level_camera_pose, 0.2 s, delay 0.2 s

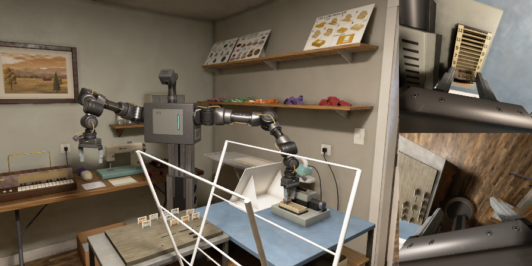R -588 357 1505, 0 100 0, -95 0 30, 110. L 518 592 1567, -1 100 -2, -82 -2 -57, 49. Base. Camera 1502, 0 14 99, 100 0 0
R353589626500600500405500530110 L629648642499600498418498443049 B500500500

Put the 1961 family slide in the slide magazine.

L629650642500600498418499443045
